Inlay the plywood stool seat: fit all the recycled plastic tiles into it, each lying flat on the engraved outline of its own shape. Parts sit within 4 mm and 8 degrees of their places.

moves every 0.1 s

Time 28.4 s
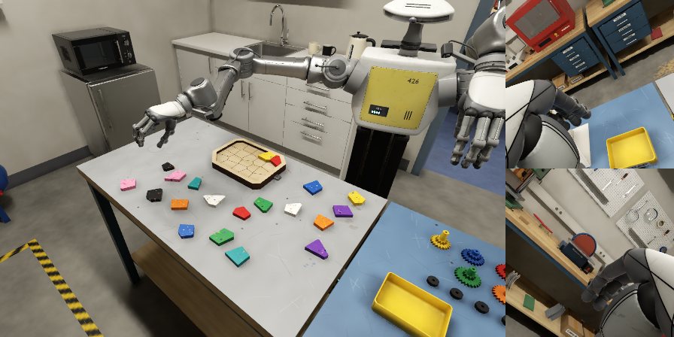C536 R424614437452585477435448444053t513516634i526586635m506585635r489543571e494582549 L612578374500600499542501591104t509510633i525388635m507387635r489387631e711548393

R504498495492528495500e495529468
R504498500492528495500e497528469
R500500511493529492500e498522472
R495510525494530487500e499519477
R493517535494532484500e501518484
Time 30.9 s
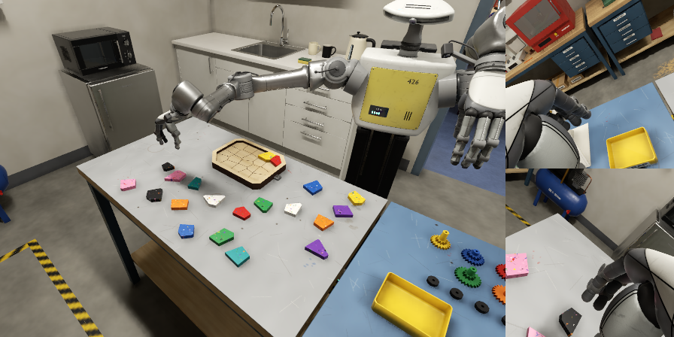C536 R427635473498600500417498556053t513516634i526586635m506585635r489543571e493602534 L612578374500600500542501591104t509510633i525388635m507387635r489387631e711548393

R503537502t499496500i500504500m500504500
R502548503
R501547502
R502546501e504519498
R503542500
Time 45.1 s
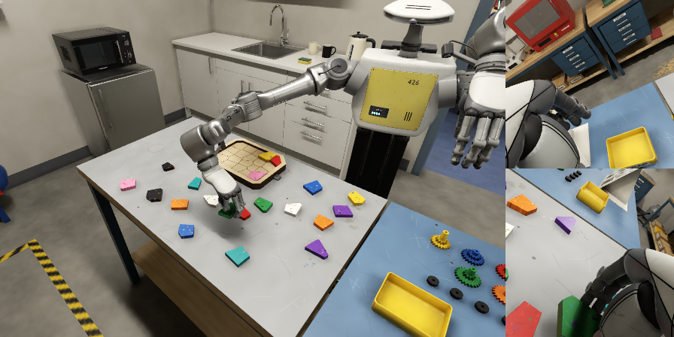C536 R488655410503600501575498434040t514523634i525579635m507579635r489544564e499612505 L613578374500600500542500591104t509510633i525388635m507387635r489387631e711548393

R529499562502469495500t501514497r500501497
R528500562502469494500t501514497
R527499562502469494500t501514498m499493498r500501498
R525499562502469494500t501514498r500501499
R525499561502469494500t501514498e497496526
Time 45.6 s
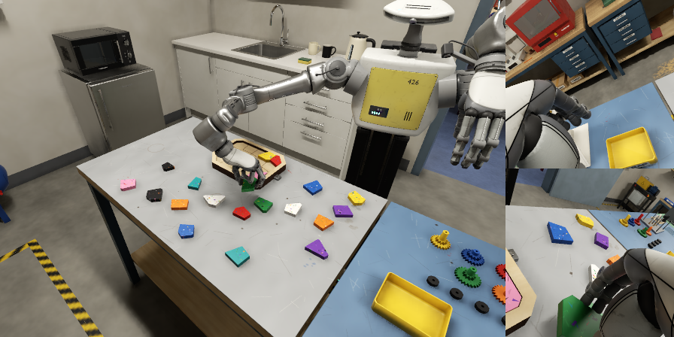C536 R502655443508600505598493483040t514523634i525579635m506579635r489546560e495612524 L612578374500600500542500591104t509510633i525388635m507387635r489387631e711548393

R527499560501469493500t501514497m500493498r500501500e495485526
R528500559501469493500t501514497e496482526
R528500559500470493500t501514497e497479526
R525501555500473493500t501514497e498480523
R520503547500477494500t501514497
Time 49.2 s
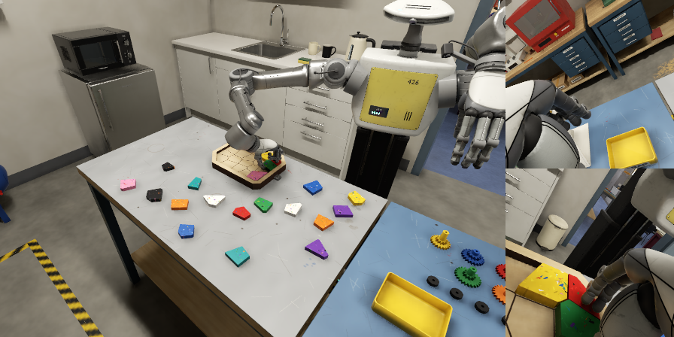C536 R521665484517598514583478551047t513519634i525582636m507582636r489546563e494602544 L612578374500600500542501591104t509510633i525388635m507387635r489387631e711548393

Rr500498507
Rr500499505
R502496501
R503480501497500503500t500501500r500500502
R504462501495500506500
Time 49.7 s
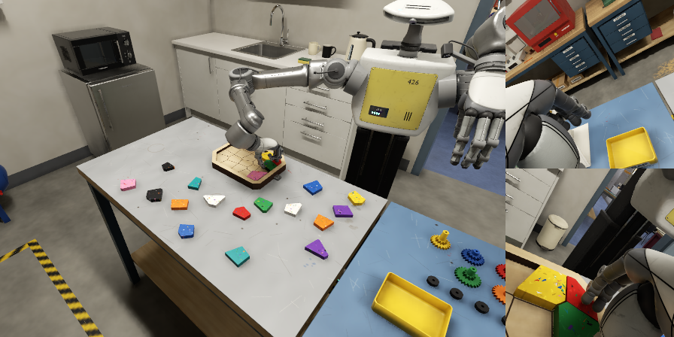C536 R521662484515598513583480552047t513519634i525582636m507582636r489544571e494599545 L612578374500600500542500591104t509510633i525388635m507387635r489387631e711548393

R504452502494500508500
R503451503494500508500
R501451502494500507500
R501455500494500506500
R501472500497500504500
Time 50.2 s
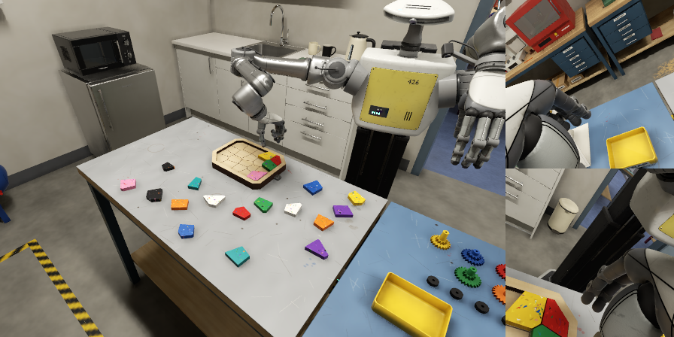C536 R522637484501600501585499553047t513519634i525582636m507582636r489544571e495581552 L612578374500600500542501591104t509510633i525388635m507387635r489387631e711548393

R501489501
R501498501500500500500
hold
hold
hold
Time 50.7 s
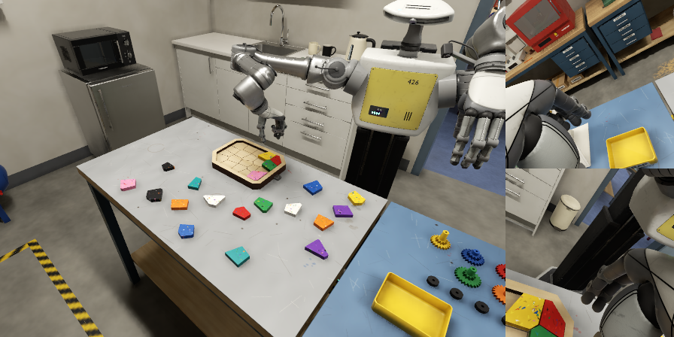C536 R521635484500600500585500553047t513519634i525582636m507582636r489544571e495579553 L612578374500600500542501591104t509510633i525388635m507387635r489387631e711548393

R501500499
R500501494499502501500
R498503488496505502500e499501496
R496504482494507503500
R494504475492509503500
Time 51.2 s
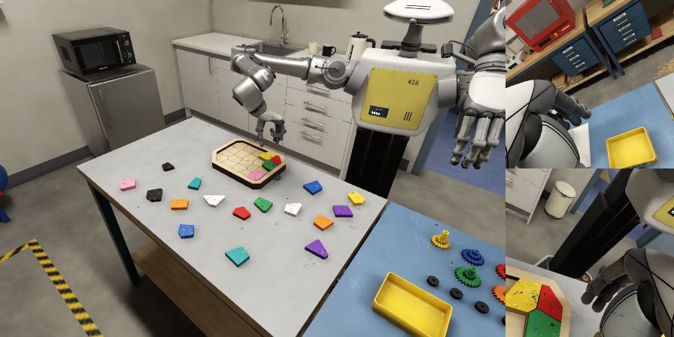C536 R520637477497600495589506546047t513519634i525582636m507582636r489544571e494580551 L612578374500600500542501591104t509510633i525388635m507387635r489387631e711548393

R492505467490511504500e497510489
R490505460487512504500e497508487
R488505453485514505500e497509486
R487504448483515505500e497511485
R488502443481515504500e497510483
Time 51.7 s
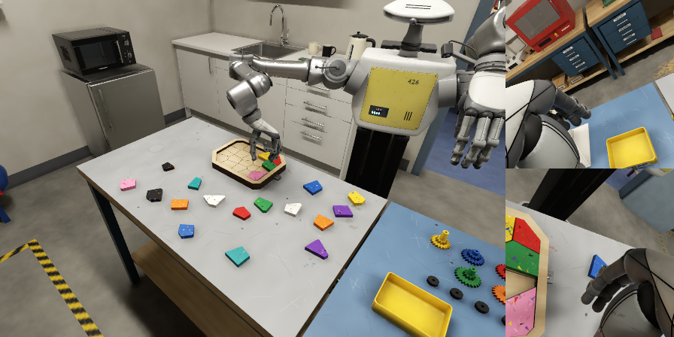C536 R512640452486595474596520520047t513519634i525582636m507582636r489544571e493585545 L612578374500600500542501591104t509510633i525388635m507387635r489387631e711548393

R492502440479513503500e498509482
R499503437478510502500e497509478
R509505437478505501500e498508475 Le498502500
R521506438477501500500e499506471
R531506440476498499500e500506470
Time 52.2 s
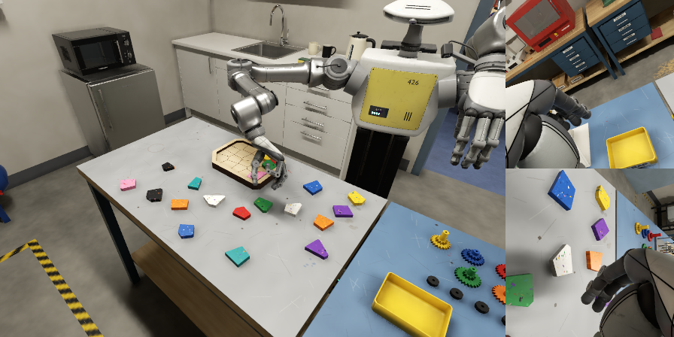C536 R516642418481580443597524501047t513519634i525582636m507582636r489544571e492588532 L612578374500600500542500591104t509510633i525388635m507387635r489387631e711548393

R538504441475495499500e501502466
R543501442475494499500e502501464
R548497446474493499500e504499461
R553492450473491499500e506496459
R557489457473489499500e507492458
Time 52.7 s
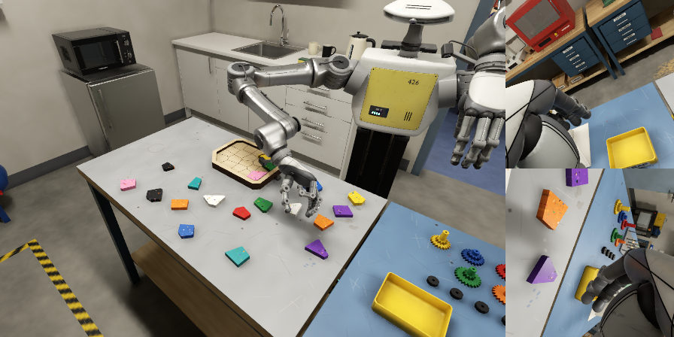C536 R540640388491548413597522503047t513519634i525582636m507582636r489544571e493588513 L612578374500600500542501591104t509510633i525388635m507387635r489387631e711548393

R560486465473487499500e510490458 Le499502499
R559480469471486500500e513489456 Le497502499
R549467463467485504500e516492454
R533457457465486509500e516499458
R520456458468488513500e516507464 Le499500499
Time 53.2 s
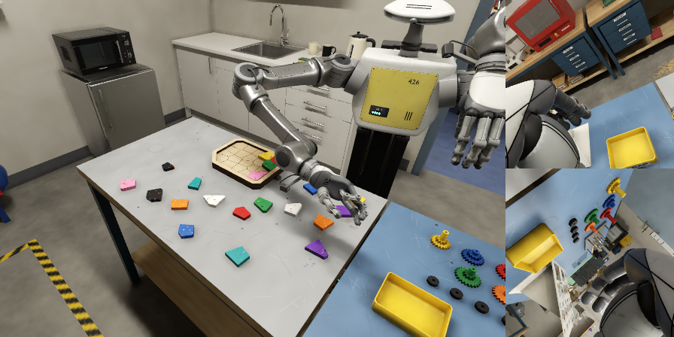C536 R563623366514497401593535512047t513519634i525582636m507582636r489544571e500583492 L613578373500600500542501591104t509510633i525388635m507387635r489387631e711548393

R511459462471490516500e514513469
R511465468473491517500e515516472
R514471473475490518500e516517473 Le498500500
R516481478478490520500e517517473
R517492483481490521500e517518476
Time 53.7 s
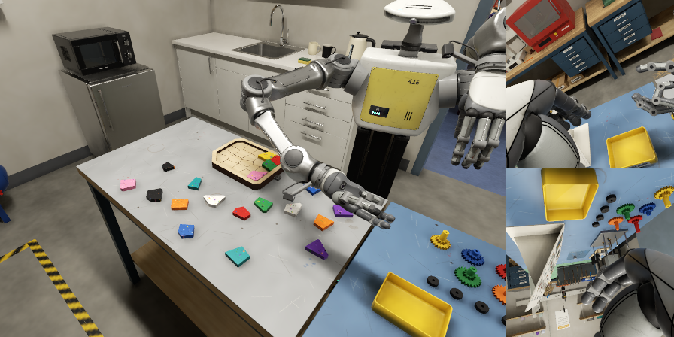C536 R571607352539464415574567505047t513519634i525582636m507582636r489544571e507590478 L613578374500600500542501591104t509510633i525388635m507387635r489387631e711547393

R518501486484490522500e518516476
R521511489488489522500e520515474
R526518494493486522500e522510474
R535527503500480523500e526501470
R540536514509475525500e530491467
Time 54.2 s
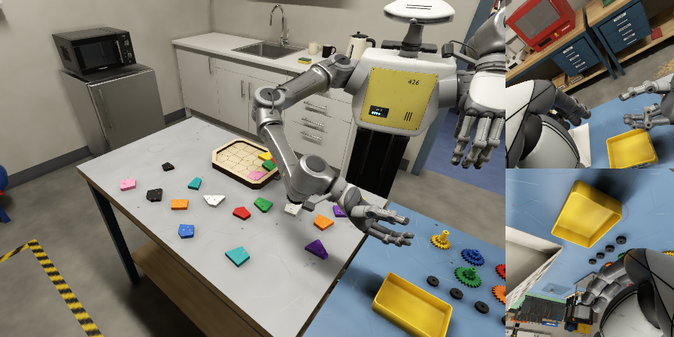C536 R586618350573477435539591512047t513520634i525582636m507582636r489544571e517595465 L613578374500600500542501591104t509510633i525388635m507387635r489387631e711547393

R536541524516474527500e532486466
R522543530522477530500e532482471
R505541531525482532500e533479473
R490536529525487534500e534481474
R478527526524491534500e533482476
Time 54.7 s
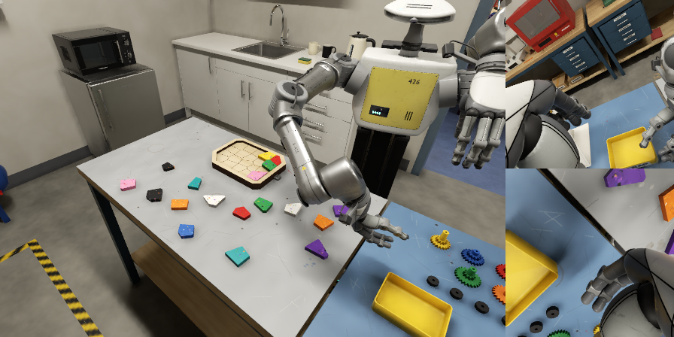C536 R591642365584542467480583553046t513520634i525582636m507582636r489544571e531585452 L613578374500600500542501591104t509510633i525388635m507387635r489387631e712547393

R469518524523496535500e533483478
R463508521521500535500e532481481
R462499519519502534500e532483483
R462491517517504532500e530489485
R464485515514505531500e528489487
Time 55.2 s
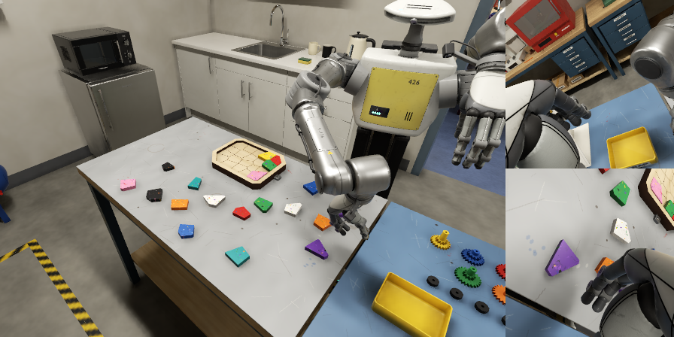C536 R569646375544589488446537576046t513520634i525582636m507582636r489544571e544576444 L613578373499600500542501591104t509510633i525388635m507387635r489387631e711547393

R468483513511506528500e525491489
R473480511509506525500e524494489
R478480510508506521500e522496491
R483482509506505518500e518498493
R487484507504504514500
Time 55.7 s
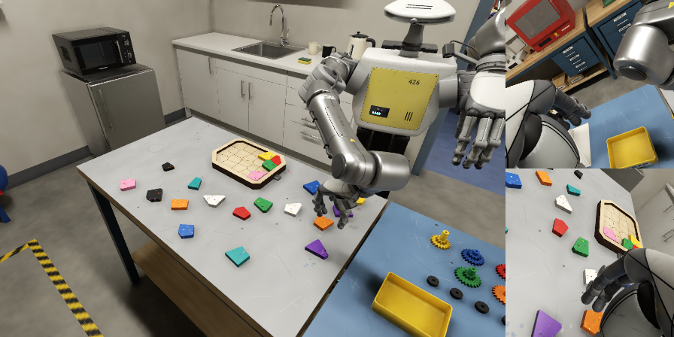C536 R556637380506600499446504584046t513520634i525582636m507582636r489544571e553571441 L613578373499600500542501591104t509510633i525388635m507387635r489387631e711547393

R492489506503503510500
R495493505502501506500
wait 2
R500499502
hold
R500501502t500499500i500501500m500501500
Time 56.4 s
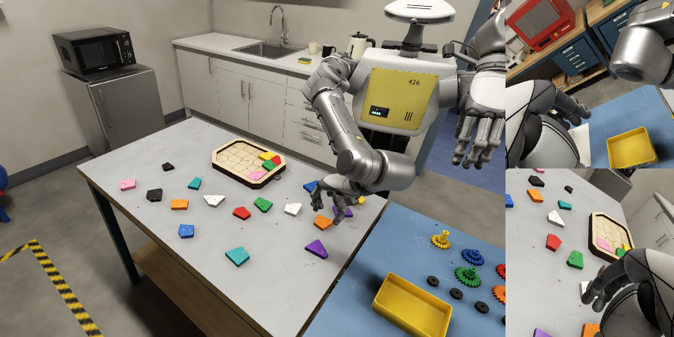C536 R553635381498600501448498585046t513520634i525582636m507582636r489544571e555570440 L613578373499600500542501591104t509510633i525388635m507387635r489387631e712547393

R500516502t499496500i500504500m500504500
R500533502t499492500i500508500m500508500e508521493
R499544501t498490500i500509500m500509500
R499546500m500507500
R499545501
